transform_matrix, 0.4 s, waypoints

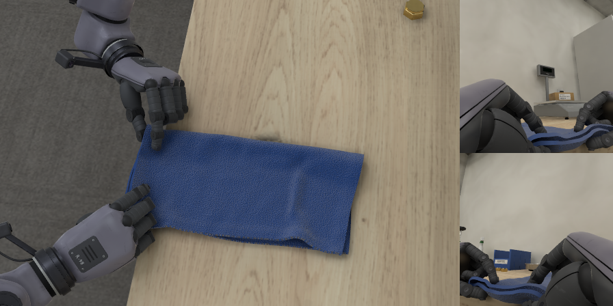R 471 -39 15, 31 82 -48, 71 13 69, 3, tips 15 33 125, 21 59 126, 5 43 75, -11 40 66, -27 38 60. L 471 53 17, 32 -82 -47, -71 13 -70, 1, tips 15 -35 125, 21 -58 126, 5 -44 74, -11 -40 66, -27 -38 60. Base. Camera 705 -521 918, -12 53 -84, 98 18 -2
right matrix: -0.629 0.712 0.312 0.471 0.555 0.129 0.822 -0.039 0.545 0.690 -0.476 0.015; gripper: 0.003; thumb: 0.015 0.033 0.125; index: 0.021 0.059 0.126; middle: 0.005 0.043 0.075; ring: -0.011 0.040 0.066; little: -0.027 0.038 0.060
left matrix: -0.633 -0.706 0.318 0.471 -0.556 0.128 -0.821 0.053 0.539 -0.697 -0.474 0.017; gripper: 0.001; thumb: 0.015 -0.035 0.125; index: 0.021 -0.058 0.126; middle: 0.005 -0.044 0.074; ring: -0.011 -0.040 0.066; little: -0.027 -0.038 0.060
base: 0.000 0.000 0.000

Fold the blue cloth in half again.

right matrix: -0.625 0.725 0.289 0.467 0.543 0.138 0.828 -0.040 0.560 0.675 -0.480 0.011; gripper: 0.000; thumb: 0.015 0.043 0.124; index: 0.021 0.051 0.126; ring: -0.011 0.041 0.066; little: -0.027 0.038 0.059
left matrix: -0.623 -0.726 0.291 0.466 -0.546 0.137 -0.826 0.054 0.560 -0.673 -0.482 0.013; gripper: 0.000; thumb: 0.014 -0.046 0.124; index: 0.020 -0.049 0.125; middle: 0.005 -0.044 0.075
